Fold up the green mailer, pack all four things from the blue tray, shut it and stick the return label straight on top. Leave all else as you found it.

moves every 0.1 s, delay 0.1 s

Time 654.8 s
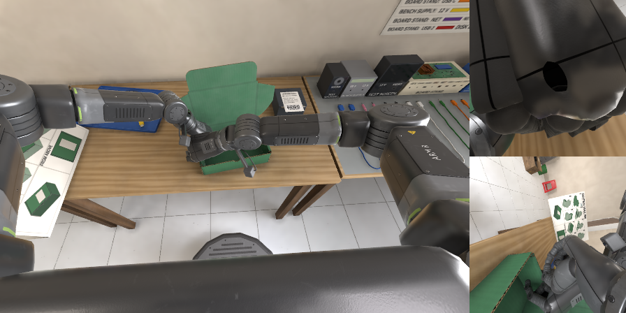C559 R471636331467582547411488456000t517540607i519552609m506544574r490540566l479539559e583580311 L471649345472595491410470469001t517465622i517443622m507454562r490457556l478458551e405558304 E497558

R499508500t502513491i503487490m500500497r500500497l501500497e499506498
R500508500t503518487i504483487m500500497r500500497e499504499
R501507500m500500497r500500497l501501497e500503499
R500505499m500500497r500500497l501500498e500503499
R500506499m500500497r500500497l500500498e499504499
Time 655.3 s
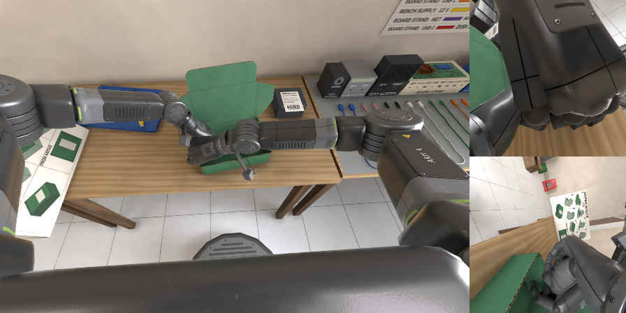C559 R471639332466581547411488456000t518540606i519550607m506544570r490540562l479540555e582582311 L470649345472595491410470469001t517465622i517443622m507454562r490457556l478458551e405558304 E497558

R500509499m500500497r500500497l500500498e499505498
R501512499m500500497l500500498e499505498
R502514499t503516489i504484489m500500497r500501497l500501498e498506498
R502516499t502514492i503487492m500500497e499506498
Rt501511494i502489494r499501499l500501499e499506498 Lt510469484i501511496
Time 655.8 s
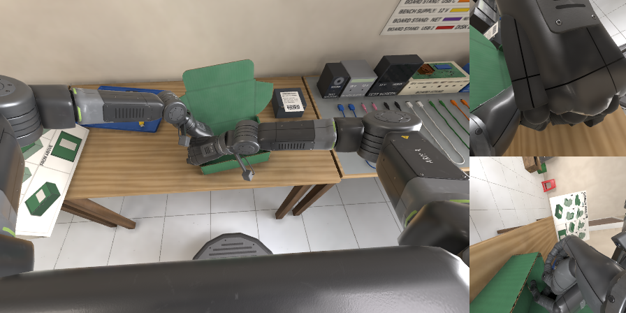C559 R470639332465581548411488456000t518540605i520550606m507544565r491541558l479540552e582583311 L470649345471595491410470469000t517464622i517444622m507454562r490457556l478458551e405558305 E497558

Rt501508496i502492496m500500501r499501501l500501500
Rt501505498i501495498m500500503l500500502
Rt500504499i500497499m500500504r500500503l500499503
Ri501496499
Rt501505499m500500502r500500502
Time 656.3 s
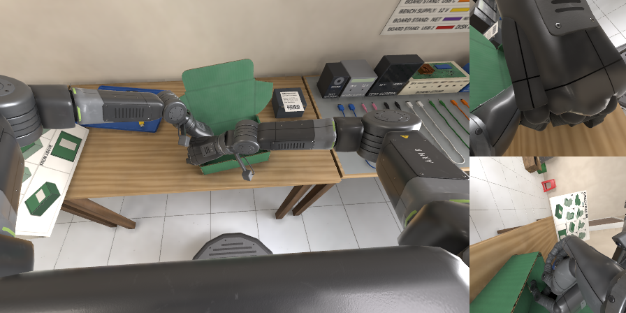C559 R470639332465581548411488456000t518540604i520551605m507544568r490541560l478540555e582582311 L470649345472595491410470469000t517464622i516444622m507454562r490457556l478458551e405558304 E497558

Ri501494499
R504515498t500504500i500495500
R505516499t500503500m500500501r500500501l501500501
R506516499500501499500
R506516500t500504500i500496500
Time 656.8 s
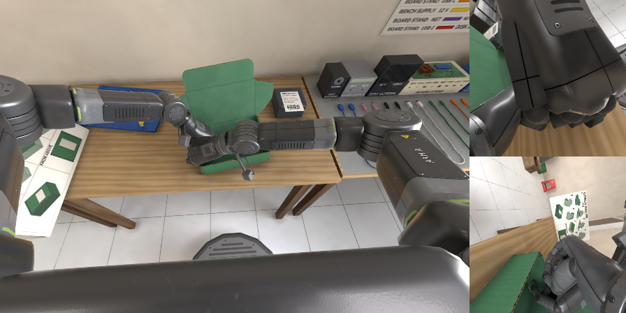C559 R470639332465580548411487456000t518540605i520551605m507544569r490541562l479540556e582583311 L470649345472595491410470469000t517464622i516444622m507453562r490457556l478458551e405558305 E497558

R506516500t501505499i501495500
Ri501495499
Rt501505499i501494499
R505516499499500498500i501493499r500500499l500500499
Rt500503500i500495500
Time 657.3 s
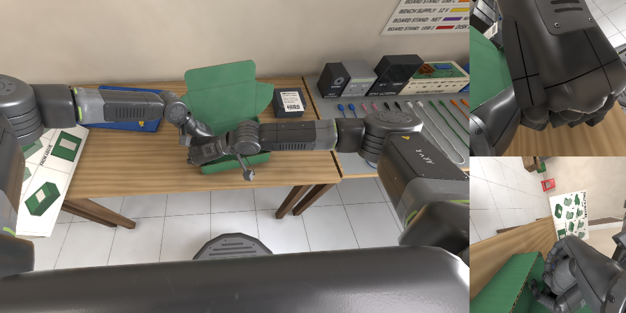C559 R471639332465580548411487456000t518540605i522551605m507544569r490541561l479540556e582583311 L470649345471595491410470469000t517464622i516444622m507453563r490456556l478458551e406558305 E497558

Rr500500501l500500501
hold
Rm500500501 Li502511495
Rt501505499 Lt509475488i501507497r500500499
Ri501495500m499500500r500500499l500500499 Lt509480492i500503499
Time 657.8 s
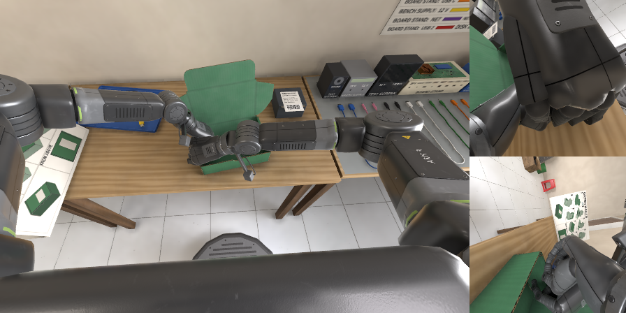C559 R471640332465581548411487456000t517540605i520551605m507544570r490541563l479540557e582583311 L470649345471595491410470469000t517464622i516444622m507453563r490457556l478458551e405558305 E497558

Rt501506498i501494499m500500499 Lt507484494i500499500
Rt501507498 Lt506487496i500498501
Ri500493498m500500499r500500499 Lt504489497i499497501
Rt501508497m500500499l501500499 Lt503490497i499497501
Ri501492498m500500499r500500499 Lt498492498i500502499
R503514500t502509496m500500499 Lt498492498i501502499
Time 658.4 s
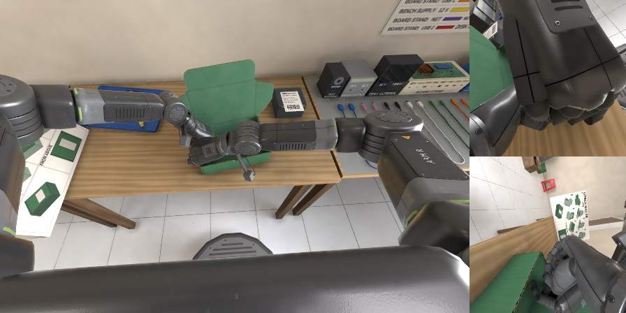C559 R471640332465581548411487456000t517540605i520551605m507544568r490541561l479540555e582583311 L470650345471595491410470469002t516466623i517442623m507454563r490457556l478458551e405558305 E497558

Ri502491497m500500499r500500499 Lt499490498i501504499
R500500500500500500500t502510496i502490497m500500499l500501499 L500500501500500500500t500489497i501503499
Rt502510496i502490496m500500499r500501499
Rt502511495i502489495m500500499r500501499 Lt500489497
Rt502512493i502489493l500500499
Rt502513493m500500499r500500499 Li500502500
R502505500t502513492i502488492m500501499r500500498l500500499 L500500499
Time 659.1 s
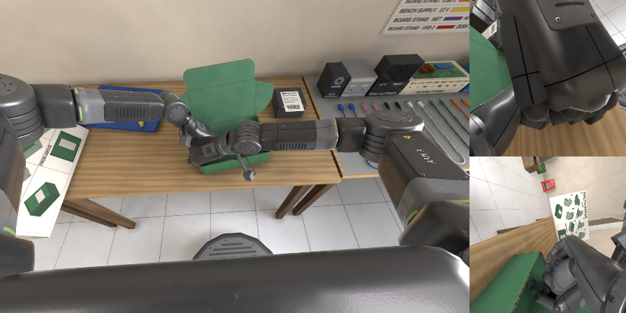C559 R471639332465581548411487456000t517540606i520550607m507544567r490542559l478541554e583583310 L470649345471595490410469469001t516465624i517443623m507454563r490457556l478458551e406558304 E497558

R504513499500500499500i502489493m500501498r500501498l500501498 L500500498501499498500t500490497
R505517498500501498500t502510494i502490494m500501498r499501498 L501500497502499497500
R505517498t501509495i501491495m500500498
R505517498t501508497i501492497m500500498r500501499l500500499
Rt501507497 Li500501499
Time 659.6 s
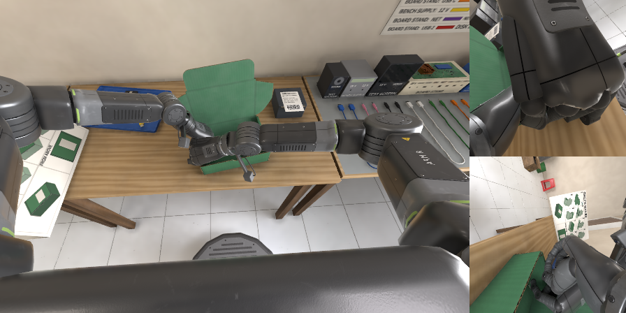C559 R471640332465580549411487457000t518541605i521551606m507545564r490543557l478542552e583583310 L470649345473596492410471468002t515465624i517443623m506453563r490457556l478458551e405558304 E497558

Rt501506498i500493498r500500499
hold
Ri499494499 L500499500500500500500t502490497
hold
Rt501506498i498495499
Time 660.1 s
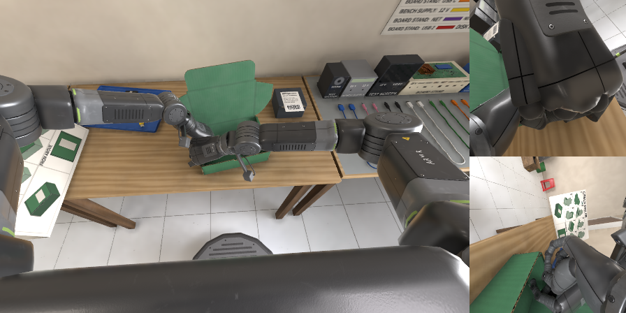C559 R471640332465580548411487457000t517541605i523549605m507545563r490543556l478541551e583583310 L470649344472595491410470469002t516466624i517443622m507453563r490457556l478458551e405558304 E497558

Rt501506498
hold
Lt500490497i500501500
hold
L500500500500500500500
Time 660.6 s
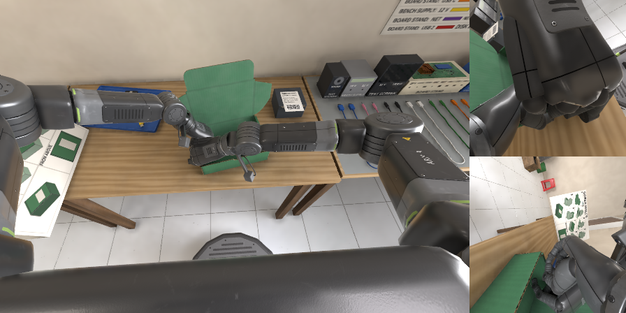C559 R471640332465580548411487457000t516540604i520551605m507545563r490543556l478541551e583583310 L470649345472596491410470468002t515466624i517443623m507454563r490457556l478458551e405558304 E497558

hold
hold
hold
hold
R502507499499499498500t503511496i502490496m500500501r500500501l501500501 Lt500495499
R502499499t504517491i503485491 Lt499500500i500501500m500500501
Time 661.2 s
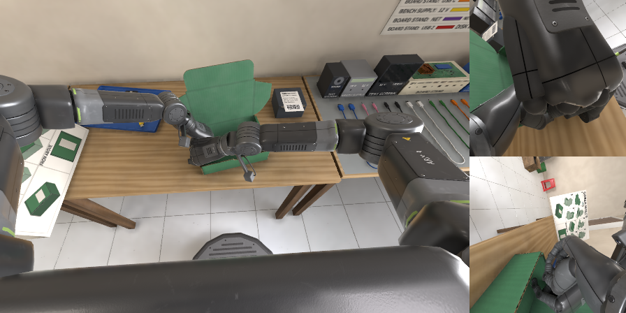C559 R472640332466581547411488456000t516541605i519551606m507545563r490543557l478541551e583583310 L470649344471595491410470469002t515466624i517444623m507454563r490457556l478458551e405558304 E497558

R501491498t504517490i504484490 Lt500501500i500499500m500500501
R502484499500500500500t504517489i504483489m500500499r500500499l500500499 L499498500t500501500i500498500m500500501
R507480501497503499500t504517488i504484488m500500499 L500488498501500498500t500502499i500497500m500500499
R515482504493507497500t504518488 L502477497i500496500m500500499
R521484507489511496500 L502471498501500497500t500510500i499489502m500502503r500502504l500502503
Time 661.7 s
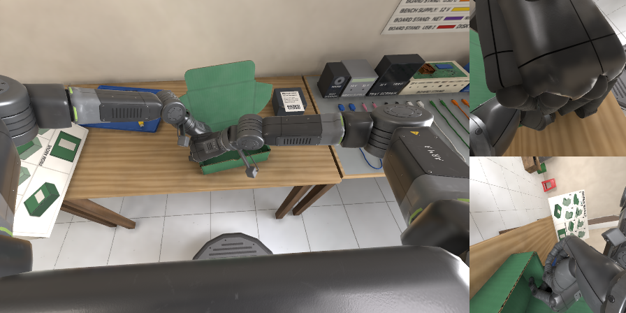C559 R475634332470584544409488461000t516541606i519550607m507545563r490543556l478541551e586578310 L470645344473596492409472468007t515469624i517440623m507454563r490457556l478458551e403555302 E497558

R524486509487513495500 L501471498501500496500i499489502m500500504l500501503
R526487511486514495500 L499473498503502492500i499492502m500501506r500502507l501502506
R527487512486514495500 L497474497504503487500i499496501m500500506r500500504l500501503e476498483
R530488513486513495500 L494474497505503484500r500500504l500500503
R533488514486512495500 L491471496505503484500t500501500m500501504l500500502
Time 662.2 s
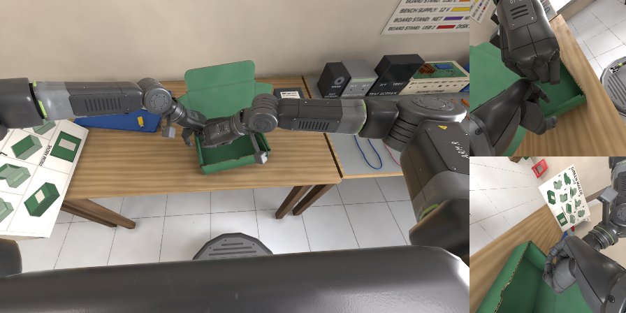C559 R488628337485595529402489485000t516541606i519550607m507545563r490543556l478541551e593571309 L470632343489599497405489470021t515478624i515429625m507455571r490459563l478460557e393553296 E497558

R541488515486512496500 L484466495504502489500i500499500r500500502
R548489516485511497500 L476460493
R553489517485510498500 L467460494501497498500m499500501r500501501l500500501e475486472
R554488516486510499500e525489485 L459466495500495498500r500501501e474488468
R554488510490510500500 L454472497500493498500m500500501e475492465
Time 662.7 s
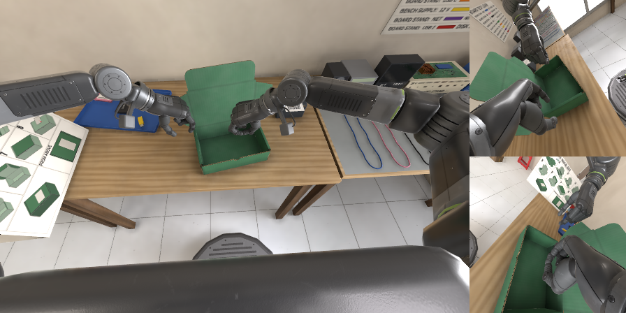C559 R512622344493600506400493506000t516541606i519550607m507545563r490543556l478541551e605566303 L457614341500600502405501468021t515478624i515428625m506456574r490460565l478460559e379549281 E497558

R555489504494510500500 L450473499500492497500l501501501e477495464
R556491499498510501500 L449475498501491498500e479497463
R557490497500510502500 L448475497501491498500e482499464
R557490496501510503500 L448474496501491498500e484498465
R556492495501510503500 L447474496500491498500e487498467
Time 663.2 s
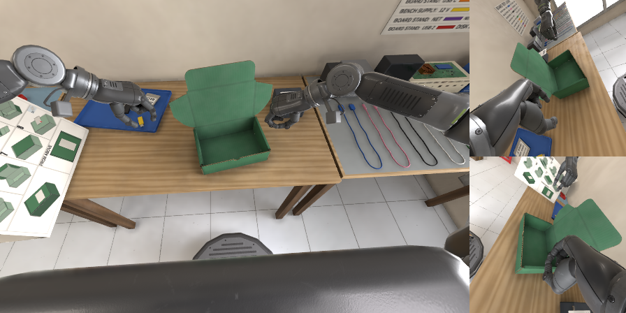C559 R539617345491600503403490524000t516541606i519550607m507545563r490543556l478541551e622562287 L432601341504600504411506455021t515478624i515428625m506456574r490460566l479461560e369548263 E497558

R556492494501510503500 L447475496500491498500e490499469
R556491493501509502500 L451476497501492498500e492499474
R557491493501510502500 L468484498501495499500
R557491494500510503500 L487493499
R557492494500510503500
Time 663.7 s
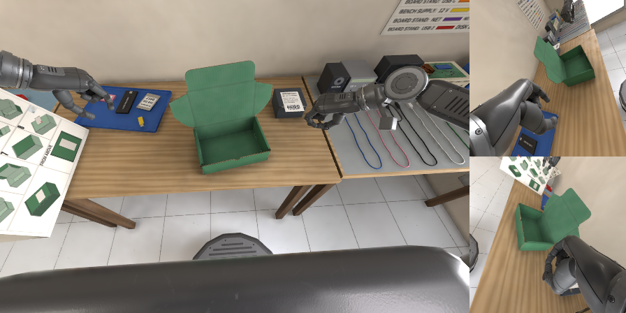C559 R570613342486599507410484541000t516541606i519550607m507545563r490543556l478541551e634557266 L413592340507600506417509445021t515479624i515428625m506456574r490460566l479461560e366547253 E497558

R557492495501509502500 L501500500
R558492494501510502500
R556491493501510503500
R557492493501510503500
R553493494501509502500
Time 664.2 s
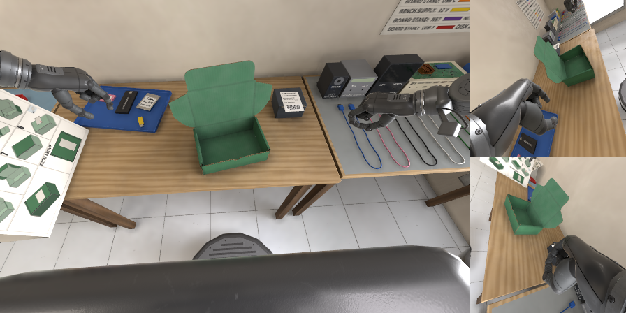C559 R595609339483598512418480554000t516541606i519550607m507545563r490543556l478541551e638552250 L413592340506600506417508445021t515479624i515428625m506456574r490460566l479461560e365547253 E497558

R535496496500506501500
hold
R501499501
hold
R499499500
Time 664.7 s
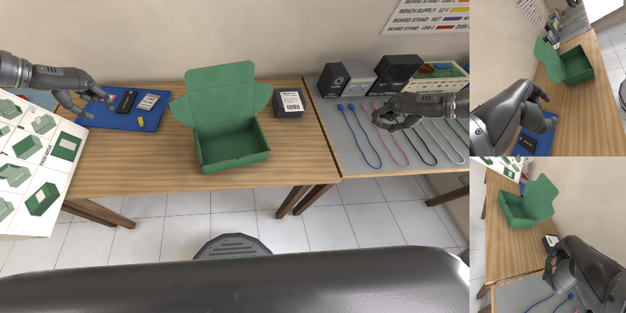C559 R604608338483598513422479558000t516541606i519550607m507545563r490543556l478541551e638551246 L413593340506600506417508445021t515479624i515428625m506456574r490460566l479461560e365547252 E497558

hold
hold
L499499499
L499499499
hold
hold
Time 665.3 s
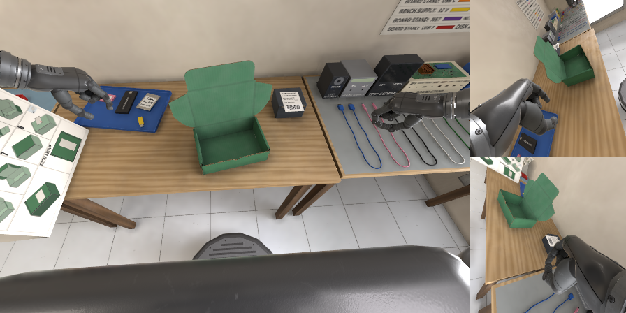C559 R604608338483598512422479558000t516541606i519550607m507545563r490543556l478541551e638551246 L412592340506600506417508446021t515479624i515428625m506456574r490460566l479461560e365547252 E497558

B500500499
B500505494
B500513483
B500522469
B500530457
B500538447
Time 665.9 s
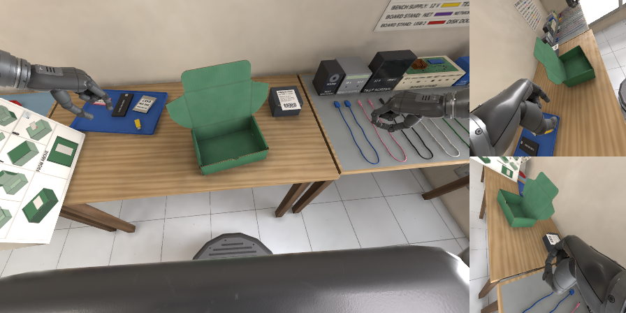C559 R603608338483598512422479558000t516541606i519550607m507545563r490543556l478541551e635551243 L412592340506600506417508446021t515479624i515428625m506456574r490460566l479461560e362547254 E497558

B501545438
B501550430
B502553425
B502555422
B502556421
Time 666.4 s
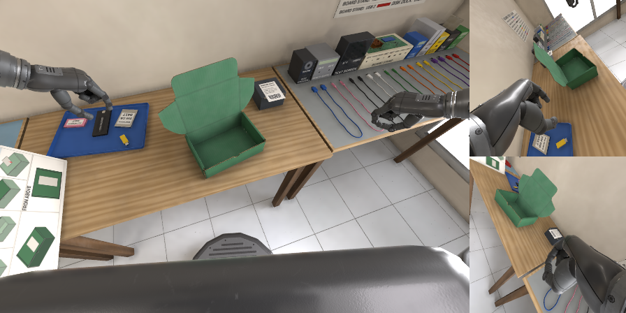C559 R604608338483598513422479558000t516541606i519550607m507545563r490543556l478541551e635551242 L412592340506600506417508445021t515479624i515428625m506456574r490460566l479461560e362547257 E497558

B502554424
B502552427
B502547433
B501542441
B500534452
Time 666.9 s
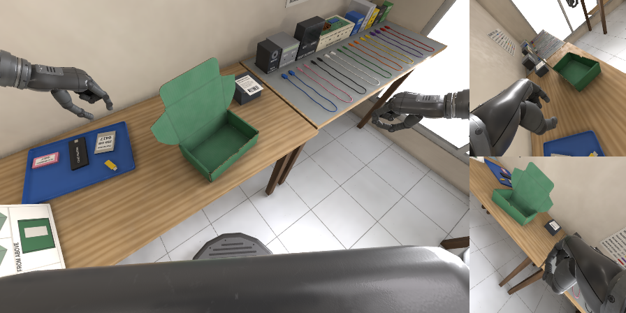C559 R605608338483598513422479558000t516541606i519550607m507545563r490543556l478541551e639551247 L413593340507600506417509446021t515479624i515428625m506456574r490460566l479461560e366547253 E497558

B500526463
B500518475
B500509487
hold
hold
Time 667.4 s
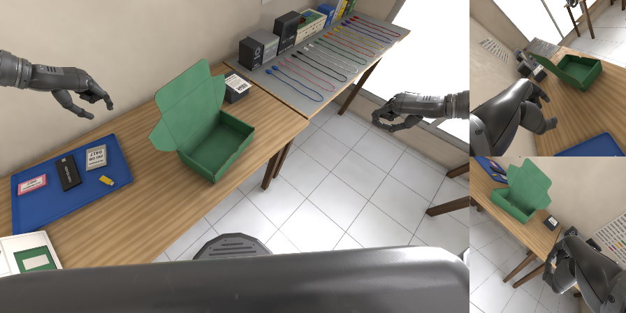C559 R605608338483598513422479558000t516541606i519550607m507545563r490543556l478541551e639551246 L413593340506600506417508446021t515479624i515428625m506456574r490460566l479461560e366547252 E497558

hold
hold
hold
hold
hold
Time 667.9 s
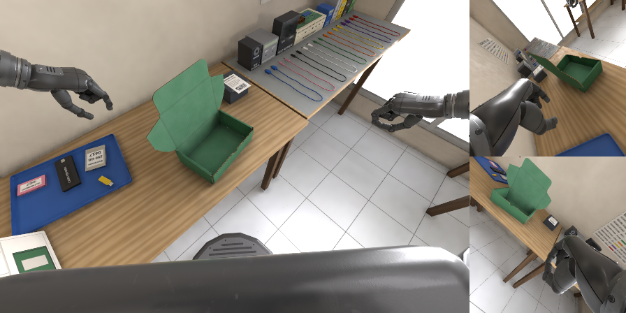C559 R604608338483598512422479558000t516541606i519550607m507545563r490543556l478541551e638551246 L412592340506600506417508446021t515479624i515428625m506456574r490460566l479461560e365547252 E497558

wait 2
Lt500502501i500497501m500500502
Lt500510502i501488502m499500514r500501506l500500502
Lt500522502i501477501m498484537r499495532l501503517
Lt500528499i504474498m496452546r497465553l498486541
Lt500523497i505481497m498442533r494443547l493451544
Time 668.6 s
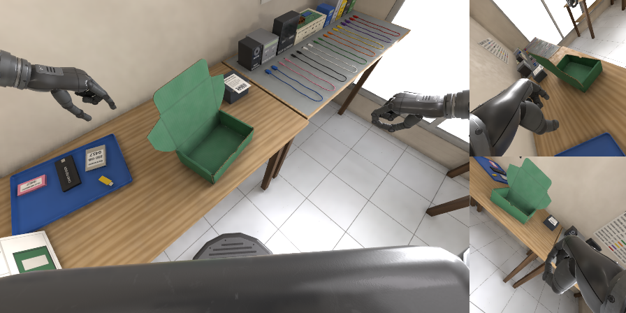C559 R604608338483598512422479558000t516541606i519550607m507545563r490543556l478541551e638551246 L412592340506600506417508445050t515495627i516409627m505450603r492460588l480464571e365547252 E497558

Li504490498m500455512r498441521l492437524
Li502496499r502470503l495456503
Lm501493500r502485498l499478493
Lm500497500l500491495
hold
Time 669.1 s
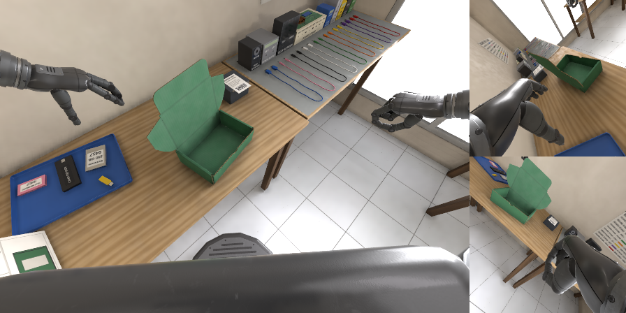C559 R604608338483598512422479558000t516541606i519550607m507545563r490543556l478541551e638551246 L412592340506600506417508446096t515512623i521395624m504394626r487396623l472399604e365547252 E497558

hold
E512498
E539493
E573487
E603482
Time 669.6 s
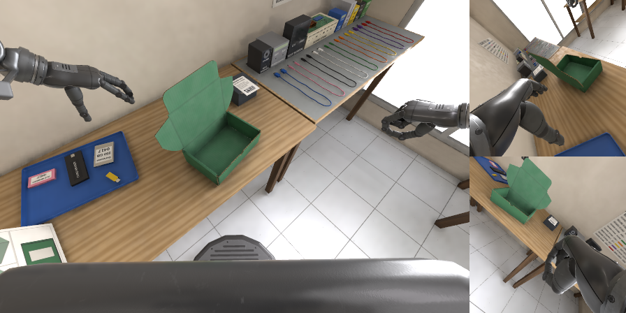C558 R617608324485598515430479568000t516541606i519550607m507545563r490543556l478541551e639551228 L427593350507600505410508457096t515512623i521395624m504393626r488394622l473399604e369548269 E504556

E620480
E620480
E601483
E567489
hold
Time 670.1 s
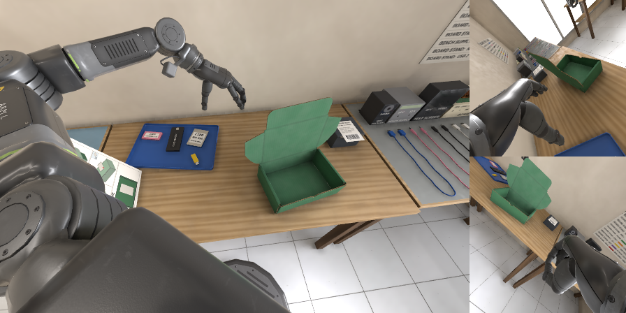C552 R648610246495598520477479595000t516541606i519550607m507545563r490543556l478541551e615553154 L502595370508600500401508512096t515512623i521395624m504393626r488394622l473399604e410550333 E536551

hold
hold
hold
hold
hold
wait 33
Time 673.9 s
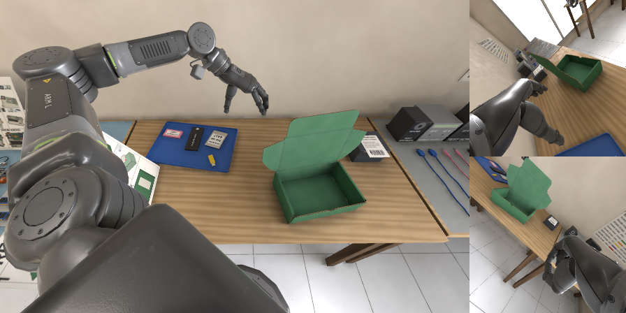C551 R649610239496598521482479596000t516541606i519550607m507545563r490543556l478541551e611553148 L509595370508600500402508516096t515512623i521395624m504393626r488394622l472397603e415550337 E539550

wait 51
L498502502t500498501i500501500m500501500l500501501
L489515512500502501500t500493502i500505501m500505500r500504500l500504502
L478530523500504502500i500505501
L471539529500506503500i500504501m500504500r500504499l500502501
L470541531501506503500m500499500r500503499
L471542531501506503500t500493501i500504501m500501500r500502500
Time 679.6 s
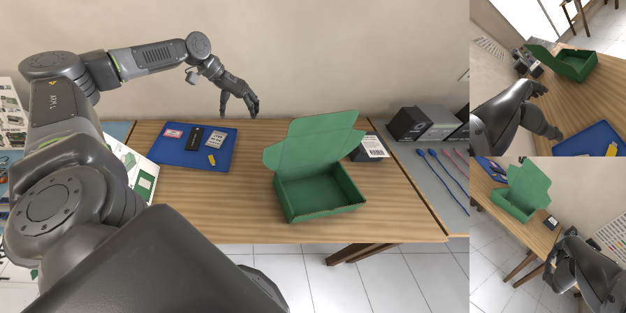C551 R649610239496598521482479596000t516541606i519550607m507545563r490543556l478541551e611553148 L500607378506600500403506522091t515506625i521400626m504398626r488399622l472400605e416553338 E539550

L472543531501506503500t501500500i500499500m500500499
L472542530501506503500t500496501i500502500m500502500
L472541530501506503500t500504499i500499499m500502500l500498499e523512512
L472540529501506503500t500499500i501500500m500501500l500500501e527514512
L473538527501505502500t500503499i500498500m500501500e530518513
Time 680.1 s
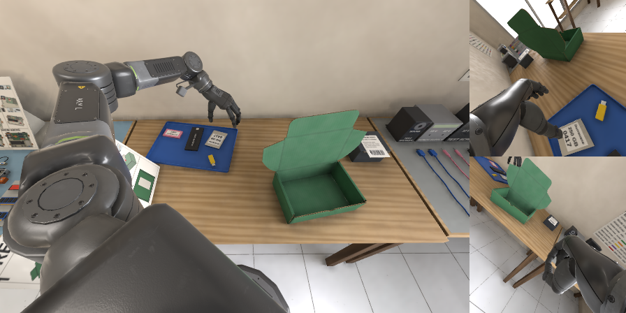C552 R649610239496598521482479596000t516541606i519550607m507545563r490543556l478541551e611553148 L485630395501600500406501533088t515504625i521401626m504400625r488400622l472399604e426559343 E539550

L482525518501503502500
hold
hold
L499498499
L499499499500500500500
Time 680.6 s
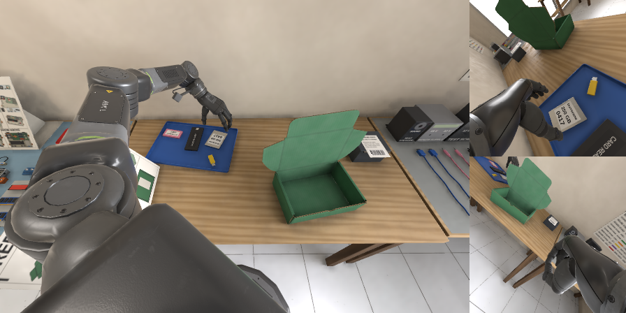C552 R649610239496598521482479596000t516541606i519550607m507545563r490543556l478541551e611553148 L480636399499600501407499536090t515506624i521400626m504400625r488400622l472402606e432563345 E539550

hold
hold
L499513500
L498526498
L498533498
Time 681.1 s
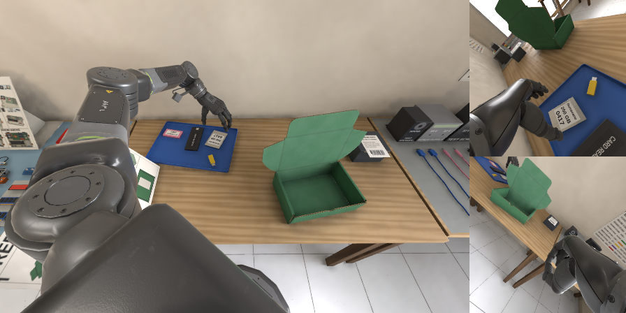C551 R649610239496598521482479596000t516541606i519550607m507545563r490543556l478541551e611553148 L479641399499600501407499536090t515506624i521400626m504400625r488400622l472402606e433565345 E539550

L499529499
L499526499
L499523499
L499519499
L500515499
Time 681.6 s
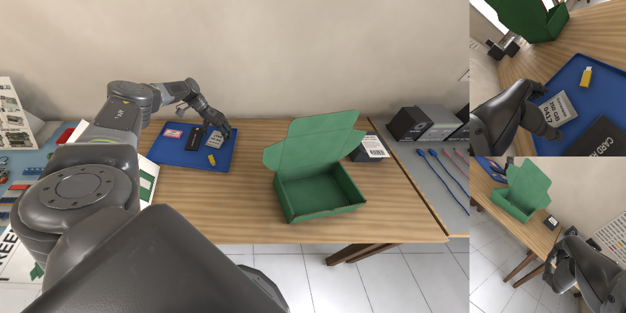C552 R649610239496598521482479596000t516541606i519550607m507545563r490543556l478541551e611553148 L479654399499600501407499536090t515506624i521400626m504400625r488400622l472402606e438573345 E539550

L499509499
hold
L499501500501501501500
hold
L499501500500500501500
